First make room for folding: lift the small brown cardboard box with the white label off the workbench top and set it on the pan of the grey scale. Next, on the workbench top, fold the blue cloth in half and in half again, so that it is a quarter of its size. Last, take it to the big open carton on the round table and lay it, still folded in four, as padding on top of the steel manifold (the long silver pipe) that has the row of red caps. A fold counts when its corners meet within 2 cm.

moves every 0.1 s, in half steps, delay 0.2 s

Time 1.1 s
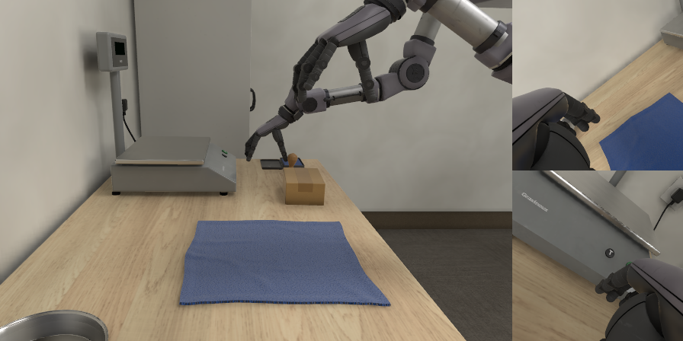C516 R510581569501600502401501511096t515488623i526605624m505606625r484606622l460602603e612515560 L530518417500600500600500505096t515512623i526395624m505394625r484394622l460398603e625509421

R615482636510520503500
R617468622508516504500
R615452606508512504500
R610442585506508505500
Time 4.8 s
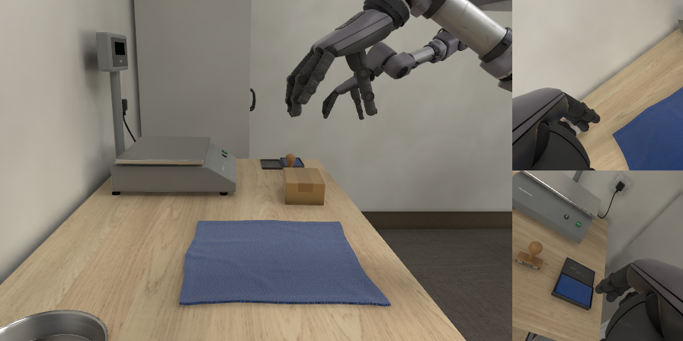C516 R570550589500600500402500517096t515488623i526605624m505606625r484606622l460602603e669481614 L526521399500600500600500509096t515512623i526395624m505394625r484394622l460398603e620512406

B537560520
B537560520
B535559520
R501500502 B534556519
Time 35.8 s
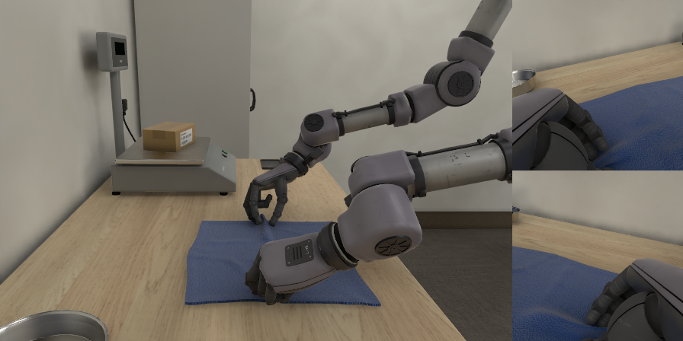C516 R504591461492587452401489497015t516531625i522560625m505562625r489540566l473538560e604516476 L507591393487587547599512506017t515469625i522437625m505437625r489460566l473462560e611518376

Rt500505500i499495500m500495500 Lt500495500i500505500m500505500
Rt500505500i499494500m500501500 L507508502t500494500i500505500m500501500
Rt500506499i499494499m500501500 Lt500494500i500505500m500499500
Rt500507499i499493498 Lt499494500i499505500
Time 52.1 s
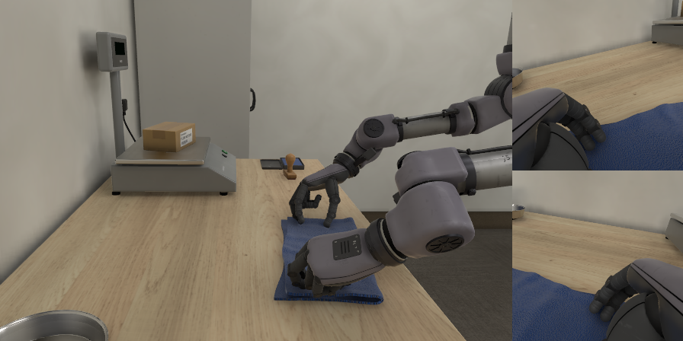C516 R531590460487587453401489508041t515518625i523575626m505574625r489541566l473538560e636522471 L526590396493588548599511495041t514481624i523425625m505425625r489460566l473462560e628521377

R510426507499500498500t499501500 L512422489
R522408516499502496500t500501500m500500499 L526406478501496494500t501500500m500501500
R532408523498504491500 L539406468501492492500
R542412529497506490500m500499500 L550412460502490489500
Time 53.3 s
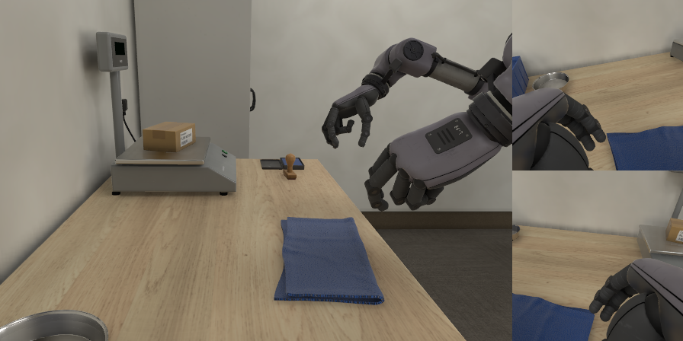C516 R551546473497587451401505515041t515519625i523575626m505575626r489541566l473538560e655520479 L548546378499587550599495511040t515481624i523425625m505425625r489460566l473462560e651520367

hold
L500500500
B500497503
B499492510
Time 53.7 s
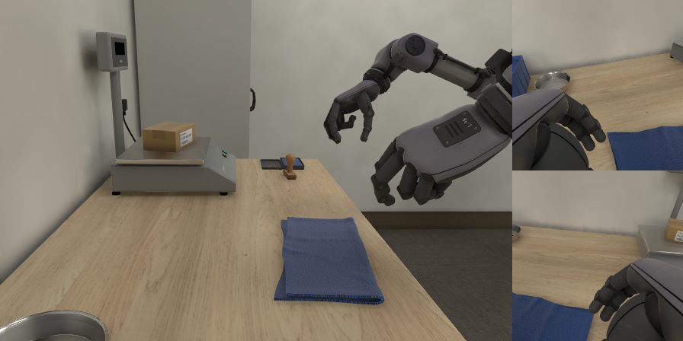C516 R551545473498587450401506515041t515519625i523575626m505575626r489541566l473538560e655520482 L549545378500586550599494511040t515481624i523425625m505425625r489460566l473462560e652520365

B498485518
R501500502 B497478525
B497472531
B497466538
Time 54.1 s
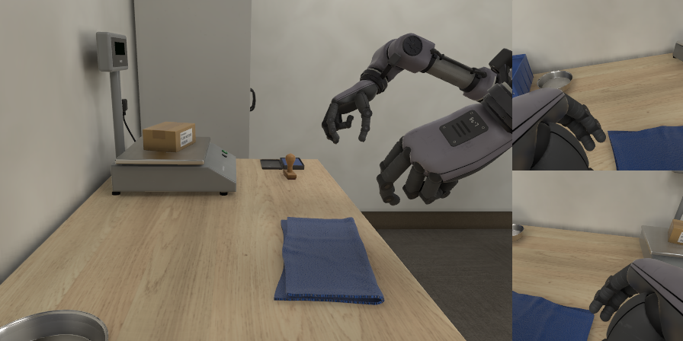C516 R550545474499587450401506512041t515519625i523575626m505575626r489541566l473538560e654520485 L551545378498586550599494514040t515481624i523425625m505425625r489460566l473462560e654520368

B496459546
B496454551
B496450557
B496445563
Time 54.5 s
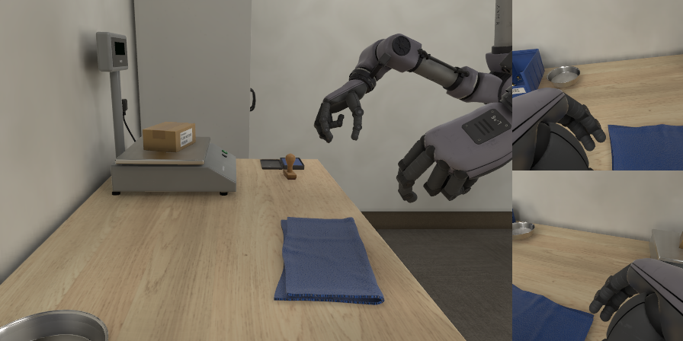C516 R546545477505587450400506500041t515519625i523575626m505575626r489541566l473538560e649520499 L558545382492586550597494525040t515481624i523425625m505425625r489460566l473462560e661520382

B495440568
B495436573
B495432577
B496429580
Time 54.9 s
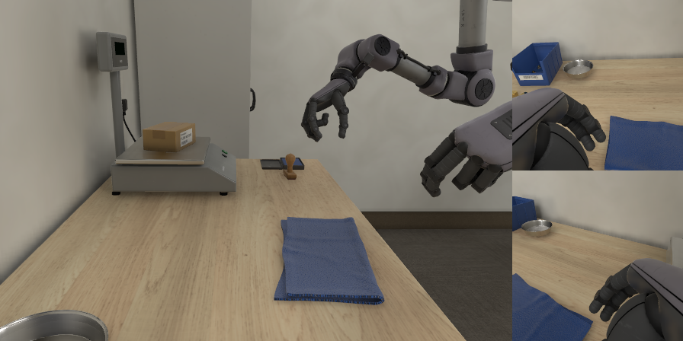C516 R540545481514587452402506482041t515519625i523575626m505575626r489541566l473538560e637520520 L569545390483586548591494542040t515481624i523425625m505425625r489460566l473462560e670520407

B496426584
B496425585
B495425586
B495423587
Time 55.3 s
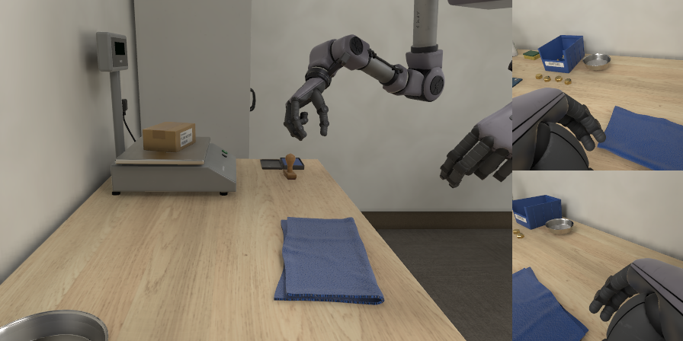C516 R530545485525587457409506460041t515519625i523575626m505575626r489541566l473538560e617520545 L579545403473586543578494562040t515481624i523425625m505425625r489460566l473462560e674520442

B496422588
B496420589
L497500500 B496424586
B496424587
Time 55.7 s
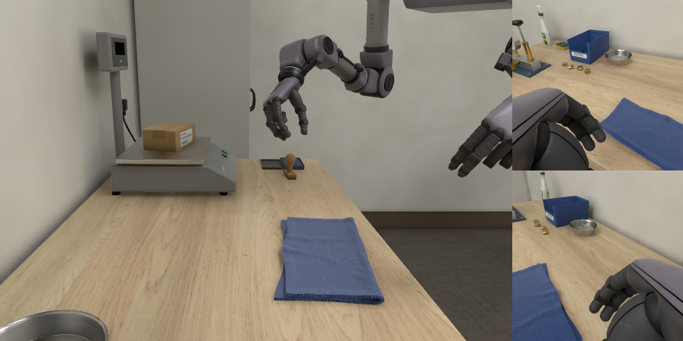C516 R519545487534587464421506439041t515519625i523575626m505575626r489541566l473538560e588520566 L587545420463586535561494579040t515481624i523425625m505425625r489460566l473462560e669520481

B496427584
B495428582
B495431578
B496434574
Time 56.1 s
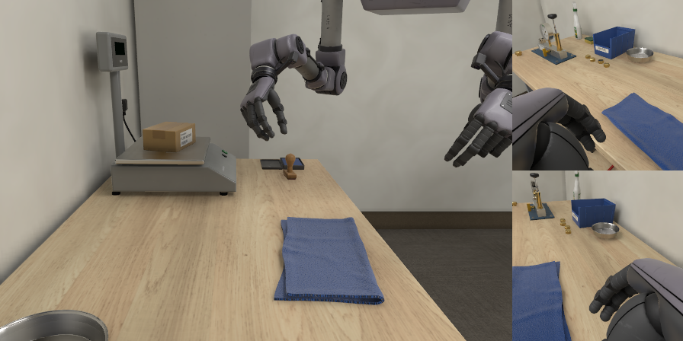C516 R509545485542587474439506421041t515519625i523575626m505575626r489541566l473538560e556520579 L591545436456586524539494592040t515481624i523425625m505425625r489460566l473462560e655520516

B496437571
B496441567
B495447560
B496453554
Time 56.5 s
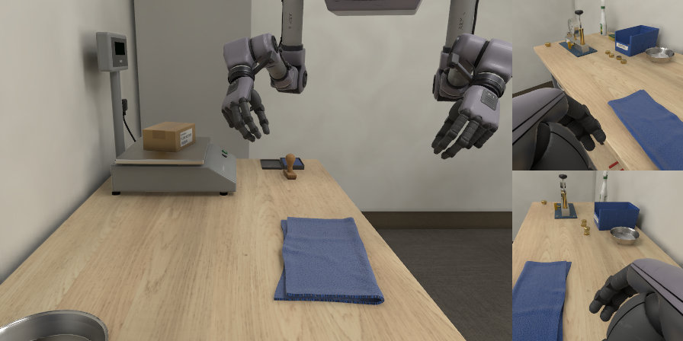C516 R500545482547587483457506410041t515519625i523575626m505575626r489541566l473538560e526520583 L590545451451586515519494598040t515481624i523425625m505425625r489460566l473462560e636520543

B496457549
B497463543
B497468536
B497475529
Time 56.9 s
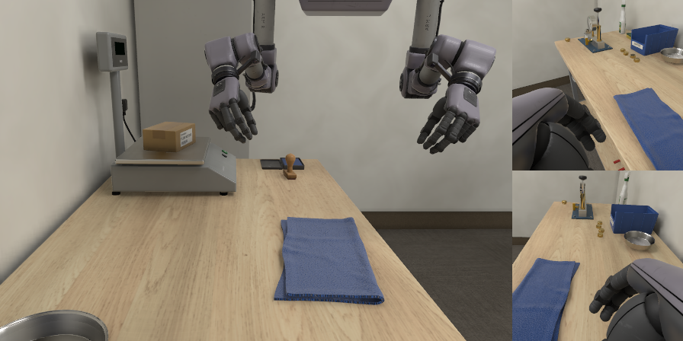C516 R494545478549587490471506405041t515519625i523575626m505575626r489541566l473538560e503520582 L588545461450586507504494600040t515481624i523425625m505425625r489460566l473462560e619520560

B497482521
B498488514
hold
hold
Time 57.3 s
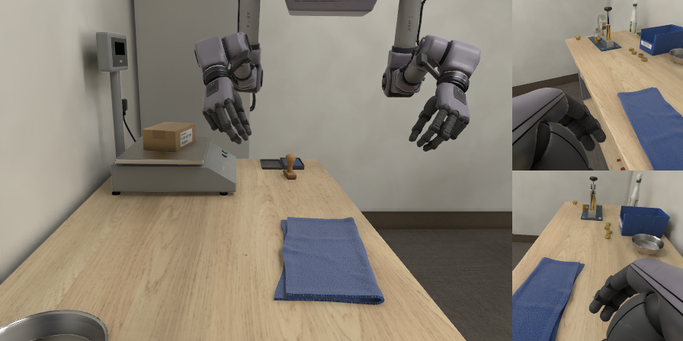C516 R492545476549587494478506403041t515519625i523575626m505575626r489541566l473538560e491520580 L587545467450586503497494600040t515481624i523425625m505425625r489460566l473462560e608520569

hold
hold
hold
Lt500501500
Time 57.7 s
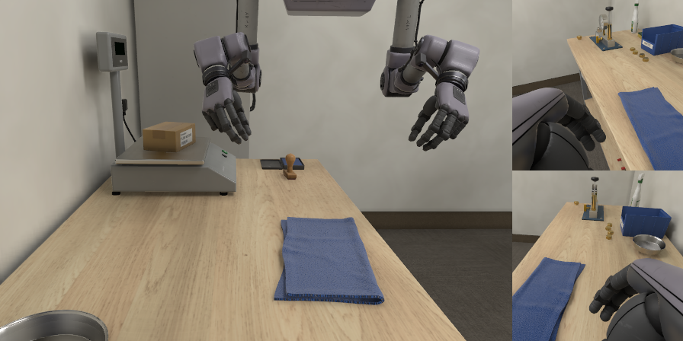C516 R492545476550587494478506403041t515519625i523575626m505575626r489541566l473538560e490520580 L587545467450586503496494600040t515481624i523425625m505425625r489460566l473462560e607520569

Lt500506501i501493502m500508496
Lt500516501i502483502m500522482
Lt500525500i502476500m500530462
Lt500525498i502478498m500520461
Lm500508470
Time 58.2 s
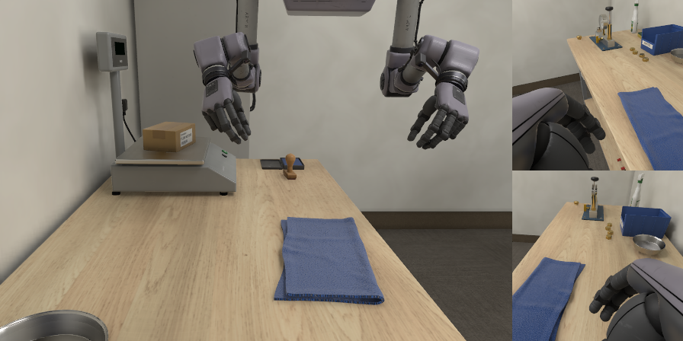C516 R492545476550587494478506403041t515519625i523575626m505575626r489541566l473538560e490520580 L587545467450586503496494600045t515487625i524417627m505436619r489460566l473462560e607520569

Lm500502488
Lt500503499m500501494
Lm500500497
Ri500501500 Lm500500497
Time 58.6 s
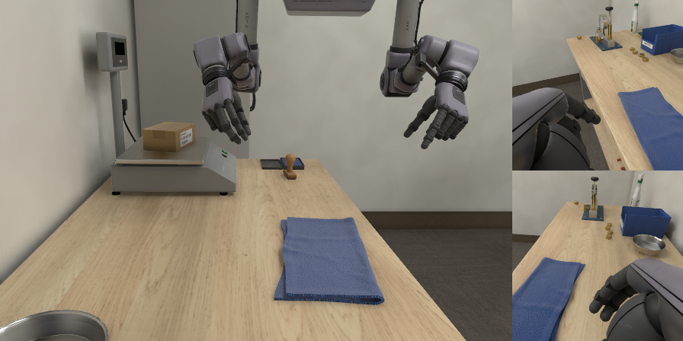C516 R492545476550587494479506403041t515519625i523575626m505575626r489541566l473538560e490520580 L587545467450586503496494600070t515511623i526396625m505456578r489460566l473462560e607520569

Rt500496501i501506501m500494497
Rt500485502i502516502m500481484
Rt500476500i502523500m500471465
Rt500475498i502523498m500476459
Rt500483496m500489467
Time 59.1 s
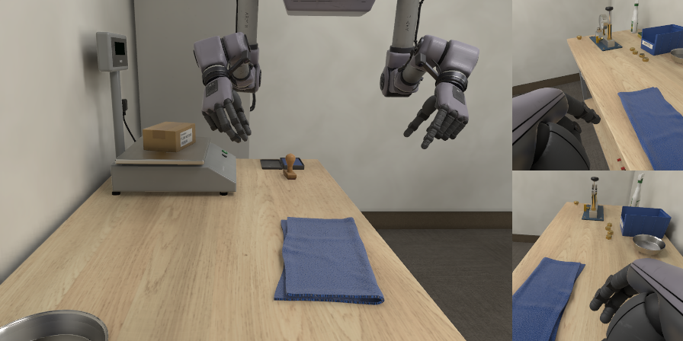C516 R492545476550587494479506403046t515513626i524582627m505566621r489541566l473538560e490520580 L587545467450586503496494600071t515512623i526396625m505457574r489460566l473462560e607520569

Rt500491498m500498486
Rm500499494
Rm500500497
hold
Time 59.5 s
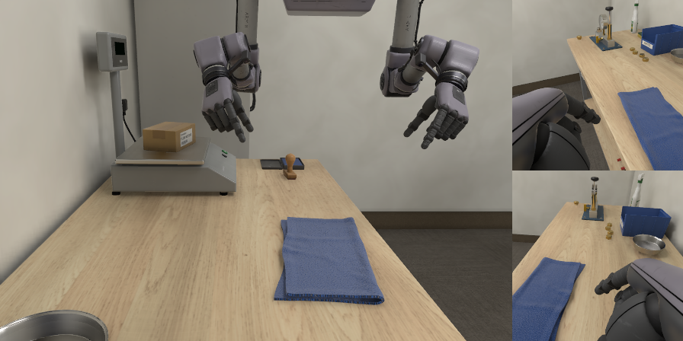C516 R492545476550587494479506403071t515488623i526604625m505543577r489541566l473538560e490520580 L587545467450586503496494600071t515512623i526396625m505457574r489460566l473462560e607520569

hold
hold
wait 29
R515520471500496497500t500504501i499496501 L478520474500504503500t500493502i500505501
R531540439501492494500t500507502i499492501 L456540448502508506500t500490502i499508501
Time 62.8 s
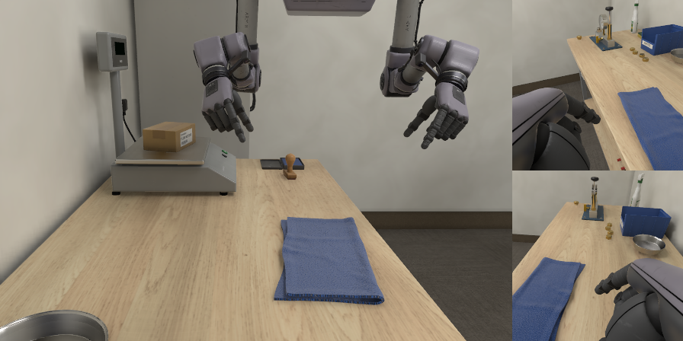C516 R492545476550587494479506403071t515488623i526605625m505543574r489541566l473538560e490520580 L587545467450586503496494600071t515512623i526396625m505457574r489460566l473462560e607520569

R538548418500490493500t500510501i499490500 L441548429502510509500t500487501i499510500
R539548423500488493500t500511501i499490500 L443548431500510507500t500488500i499510500
R540550427501490492500t500510500i499490500 L442550436500508507500t500490500i499510500
R539548425500490490500i499490500 L443548435500508507500t500491500i499510500
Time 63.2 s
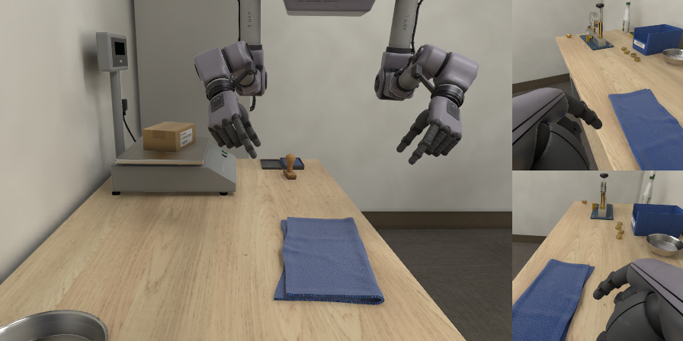C516 R498553464553585497484507401059t515495624i525595626m505543574r489541566l473538560e494521570 L578553457446584507502493600054t515500625i525406626m505457574r489460566l473462560e600521560

R539548425500490493500t500503498i499489500 L445548434502508506500t500490500i499511500
R539550425500490493500t500505499i499489500 L442550433502510506500t500490500i499511500
R539548425500490493500t500508500i499495500 L445548434500508507500t500497500i500503500r500500499
R539550425500490493500t500510500i500496500 L443548435500508507500t500503500i500501500r500500499
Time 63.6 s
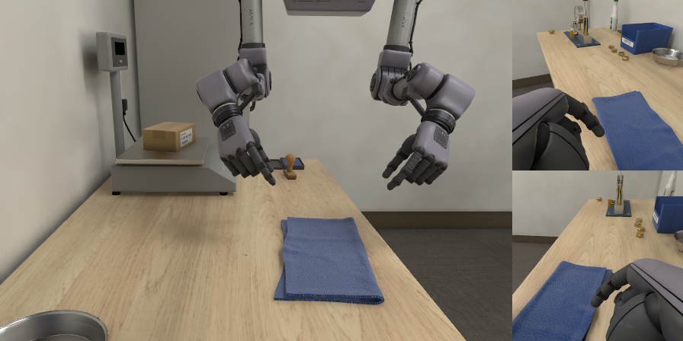C516 R506563449558581502493508401043t515504624i524582626m505543574r489541566l473538560e497521553 L566563444443581512509492599036t515489625i524419626m505457574r489460566l473462560e593521545

R538552424500490493500t500501500i500497499 L443552435500508507500t500501500i500502500r500499500
R535556431500492493500t500504500i499492499m500500498r500500499l500500499 L449556439500508507500t500498500r500500501
R526570448499494496500t500499500i500499500m500500499r500499501l500499500 L462570453501506504500
R515578471499496498500t500504500m500500501l500500501 L478578471500504503500t500499500i500502500
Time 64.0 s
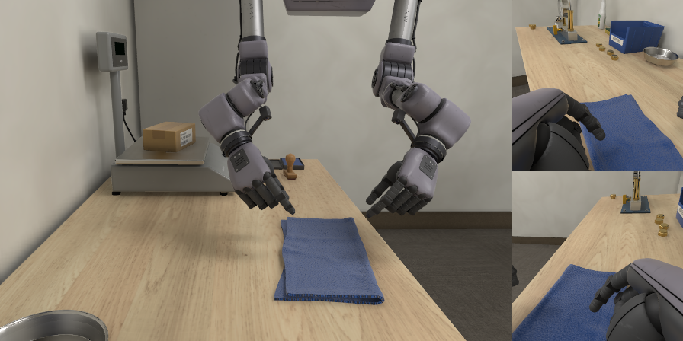C516 R514573434563578507501509400033t515512624i523575625m505543574r489541566l473538560e497518535 L554573431439578517516492598033t515488625i523423626m505457574r489460566l473462560e589518528

R506568488t500501500m500500501r500500501l500500501 L492570489t500495499i500506499m500500499r500500499l500500499
R499544496t500505500i500496500m500500499r500500499l500501499 L499546496t500499500i500500499m500499500l500501500
R497522500t500501500i500501500m500501500r500501500l500500499 L503522500t500498500i500498500l500500501
Rt500502500i500499500m500500501 Lm500500501l500500501
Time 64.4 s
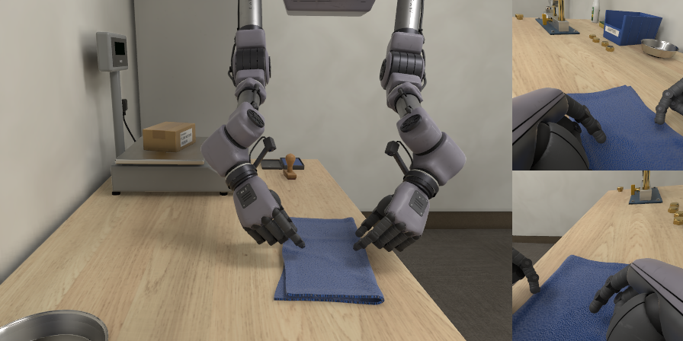C516 R517586428564576509504508400030t515514624i523575625m505543574r489540566l473537560e495511519 L550586425438576519519492598026t515483624i523428625m505457574r489460566l473462559e589511512

Rt500501500i500503500m500500501 Lr500500501
hold
Rr500499500 L500502500
R502504499 L499504498
R504508495 L499508498502498499500
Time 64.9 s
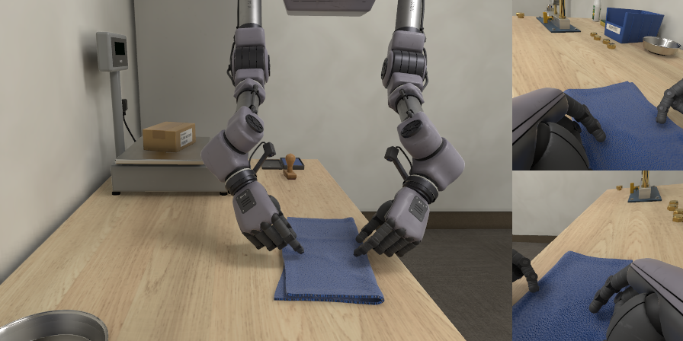C516 R517588428564577508503508400028t515517624i523575625m505544575r489541566l473537559e495510517 L550588425438576518519492598027t515483625i523424626m505456575r489460566l473463560e590511511

R502510493500502500500 L500510497
R501510494 L499510498
R499510498 L499508498
R500508500 L500510500
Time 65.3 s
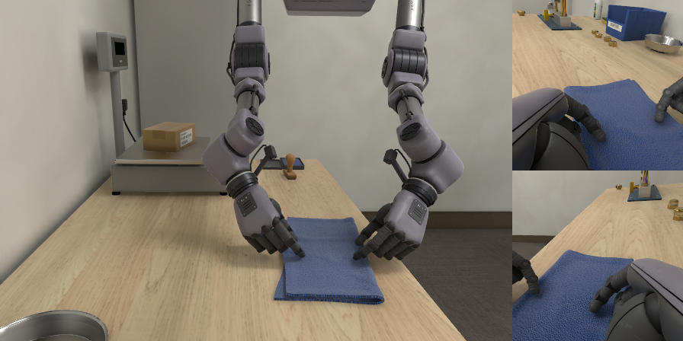C516 R517590427564577508502508400028t515517624i523575625m505544575r489540566l473537559e494509515 L550590425438577518518491598027t515483625i523424626m505457575r489460566l473463560e589510509

R500510500 L500510500
R500510500 L500510500
R500500500 L500500500
hold
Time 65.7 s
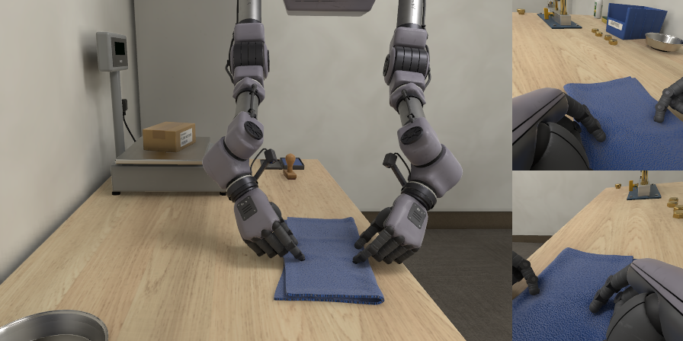C516 R517592426564577508502508400028t516516624i523575625m505544575r489540566l473537559e494507513 L550592425438577518518491598027t516483625i523424625m505457575r489460566l473463560e589508507

Rt499502500
Ri500501500 Lt499500499
hold
Rt499501500
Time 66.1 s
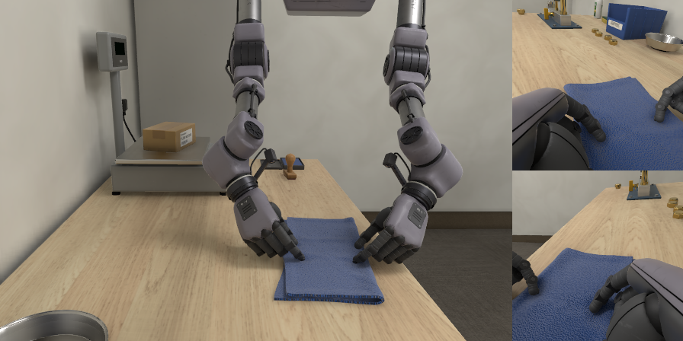C516 R517591426564577508502508400028t516517624i523575625m505544575r489540566l473537559e494507513 L550592425438577518518491598027t516483625i523424625m505457575r489460566l473463560e589508507

Rt499501500 Lt499500500
R501502502t500504500i500497500 L500502500t500497500i500503500
R504504502t500505500i500496500 L498504501t500496501i500505500
R504506502t500505500 L496506501
R504506502t499505500i499496500 Lt499496500i499505500
Rt499505500i499496500 L496506505t499495500i499505500
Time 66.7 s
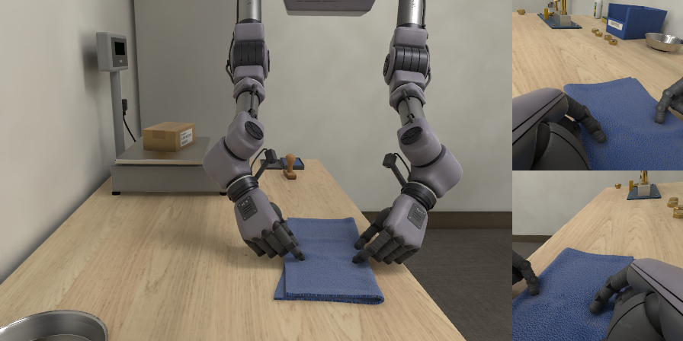C516 R518592427564577508502508400024t516520625i523573625m505544575r489540566l473537559e494507513 L549592425438577518518491598024t516481624i523427626m505457575r489460566l473463560e589508507

R504506505i500496500 L498508507i499505500
Rt499506499i500496500 Lt499495500i499505500
R504506505i500495500 Lt499495500i499505500
Rt499506500 L498508507t499494500i499506500
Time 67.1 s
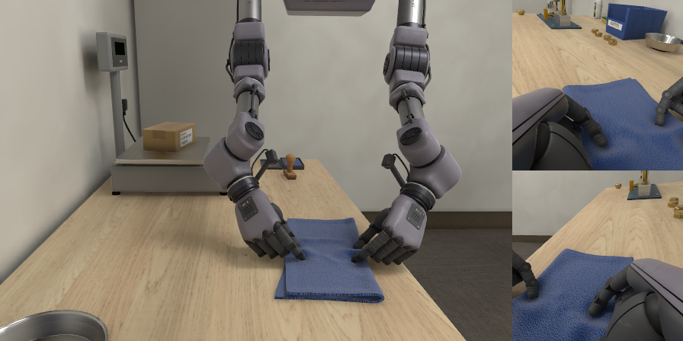C516 R518592426564577508502508400019t516522625i523570625m505544575r489540566l473537559e494507512 L549592424438577518518492598019t516479625i522432626m505457575r489460566l473463560e589508506

R502508506i499495500 Lt499493500i500506500
R502508506i499495500 Lt499493499i500507499
Rt498506500i499495500 Lt498492499i499507499
Rt498507499i499494500 Lt498493499i499506499
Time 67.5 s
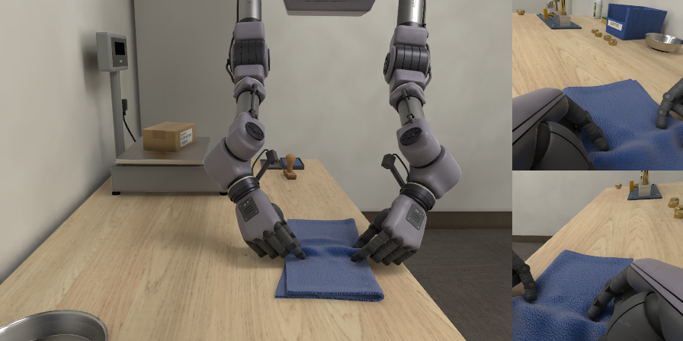C516 R518592426564577508502508400014t517525625i522566626m505544575r489540566l473537559e494506512 L549592424438577518518492598013t517475625i522437626m505457575r489460566l473463560e589508506

Rt498502499i499494500 Lt498499499i499505500
Rt498501499i500493499 Li500505500
Ri499492499 Li500505500
L499508508t498499500i499506500
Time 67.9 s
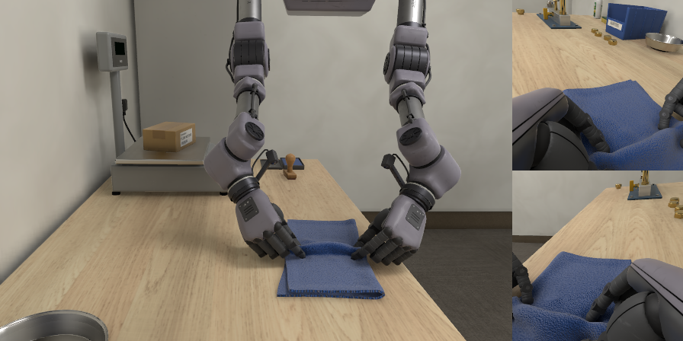C516 R518592426564577508502508400010t517527625i522561626m505544574r489540566l473537559e494506512 L549592424438577518518491598008t517472625i521443626m505457575r489460566l473463560e589508506

Ri500494500 L499510508t498499500i499506499
Ri500494500 Li499507498
Ri500493499 Lt498496500i499504499
R502510509i499492498 Lt499492498i500507497m500500498r500500498l500500498
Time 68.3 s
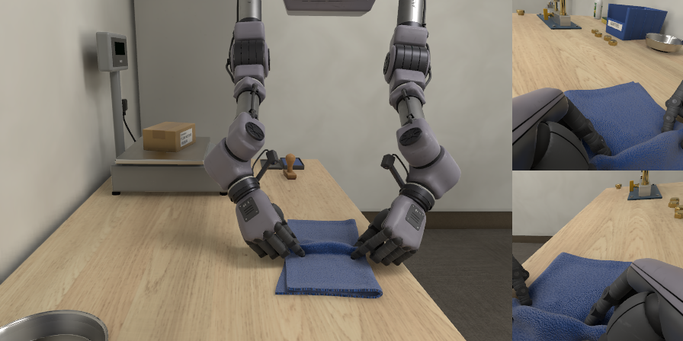C516 R518592426564577508502508400007t517527625i521555626m505544574r489540566l473537559e494506512 L548592424438577518518492598007t517474625i521448626m505457575r489460566l473463560e589507505

Rt498506499 Lt499487497i499511495m500500497r500500497l500500497
R502508509t498510498i499491497m500500497r500501498l500500499 Lt499486497i499513495m500500497
Rt499515497i499487495r500500497l500500497 Lm500500497r500500497l500500497
Rm500500497r500500497 Lt499487497m500500497r500500497
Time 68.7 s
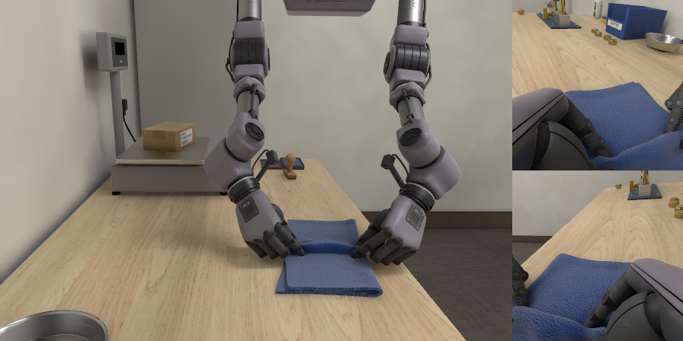C516 R518592426564576508502508400005t517527625i521551626m505544574r489540566l473537559e494506511 L548592424438577518518491598004t517472624i521450625m505456572r489460564l473463558e589507505

Rt499515496i499487494m500500497r500500497 Lt499485496i499512494m500500497l500500498
Rm500500497r500500497l500500498 Lt499484496i499512495m500500497r500500497l500500498
Rm500500497r500500497l500500498 Lm500500497l500500498
Rm500500497r500500497l500500498 Lm500500497r500499497l500499498
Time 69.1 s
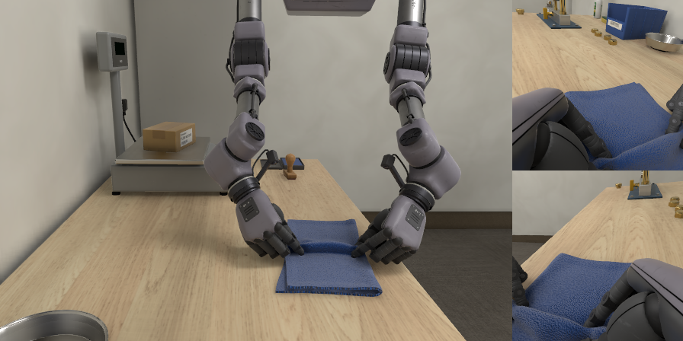C516 R518592426564577508502508400003t517529625i521550625m505544570r489540562l473537556e494506512 L548592424438577518518491598003t517472625i521451625m505456569r489460561l473463555e589507505

R502492506498500501500m500500497r500501497l500501498 L499494508497500500500m500500497r500499497l500499498
R502464506493500500500m500500497r500501497l500501498 L497466510493500500500i499513494m500500497
R503440508488500501500m500500497l500501498 L497440510488500501500m500499498r500499498l500499498
R502418499486500501500r500501498 L497418500486500501500m500499498
